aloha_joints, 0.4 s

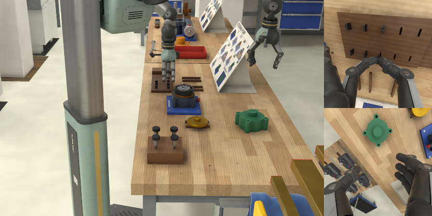R joints 109 42 -123 94 -71 14 16, 551 -291 258, -4 0 -100, -56 83 3, 75, tips 0 -47 145, 23 45 146, 0 45 147, -23 45 147. L joints 77 48 -118 101 -52 -7 20, 425 241 46, -7 -13 -99, 50 85 -15, 0, tips 0 7 143, 23 -97 134, 0 -6 146, -23 -96 135. Torso joints 922. Base. Camera -657 -1524 806, 47 78 -41, 86 -51 1
[1.352, 0.829, -2.052, 1.769, -0.904, -0.129, 0.352, 0.00, 0.000, 0.007, 0.143, 0.023, -0.097, 0.134, 0.000, -0.006, 0.146, -0.023, -0.096, 0.135, 1.897, 0.735, -2.138, 1.641, -1.234, 0.249, 0.281, 0.59, 0.000, -0.047, 0.145, 0.023, 0.045, 0.146, 0.000, 0.045, 0.147, -0.023, 0.045, 0.147, 0.922, 0.000, 0.000, 0.000]

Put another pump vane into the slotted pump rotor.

[1.403, 0.713, -2.011, 1.880, -1.008, -0.150, 0.432, 0.00, 0.000, -0.021, 0.125, 0.023, -0.088, 0.140, 0.000, 0.036, 0.112, -0.023, -0.086, 0.141, 1.896, 0.735, -2.139, 1.640, -1.233, 0.248, 0.280, 0.59, 0.000, -0.047, 0.145, 0.023, 0.046, 0.146, 0.000, 0.046, 0.147, -0.023, 0.046, 0.147, 0.922, 0.000, 0.000, 0.000]
